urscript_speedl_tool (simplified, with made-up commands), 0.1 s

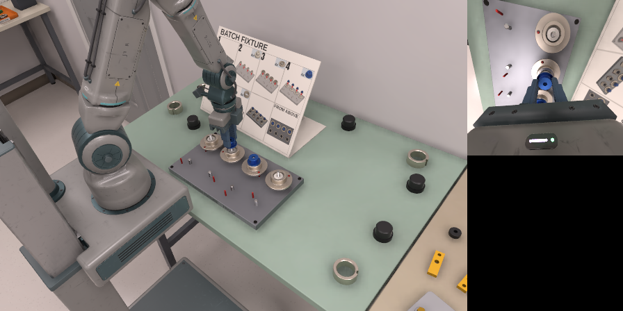R -103 755 876, -1 100 0, 48 0 88, 27. Base. Camera 850, -8 68 73, 99 12 0

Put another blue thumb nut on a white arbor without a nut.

speedl(in_tool([0.000, 0.000, 0.031, -0.01, -0.04, -0.02]), a=5)
rq_move(255)
set_base([0.000, 0.000, 0.00])
